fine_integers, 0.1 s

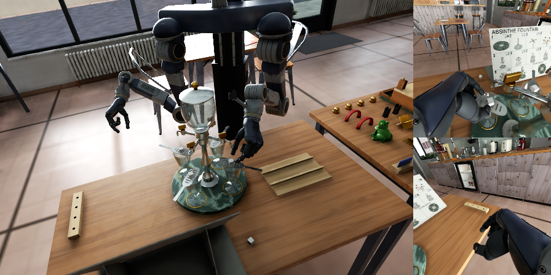R 317 -397 179, 46 54 -71, 77 -64 1, 16, tips 15 25 124, 15 69 126, 6 43 74, -10 40 66, -22 39 59. L 410 121 175, 35 -48 -80, -82 -58 -1, 15, tips 15 -26 124, 15 -68 125, 7 -44 74, -10 -41 66, -21 -39 59. Base. Camera 1052 255 765, -75 -27 -61, -27 96 -10
31713,-39715,17896,-23952,-11229,-9925,1607,1516,2510,12431,1498,6884,12558,609,4349,7409,-978,4030,6602,-2166,3937,5918,41018,12146,17502,24322,-12612,8119,1506,1528,-2591,12409,1491,-6804,12524,666,-4390,7399,-1016,-4050,6586,-2147,-3915,5942,0,0,0

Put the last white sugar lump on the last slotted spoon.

31697,-39691,17914,-23954,-11231,-9923,1533,1516,2454,12455,1498,6865,12562,584,4324,7384,-978,4031,6614,-2130,3954,5878,40510,15069,18850,23963,-13215,7806,1520,1541,-2572,12411,1473,-6782,12522,660,-4401,7421,-1018,-4055,6588,-2089,-3947,5969,13,11,-5
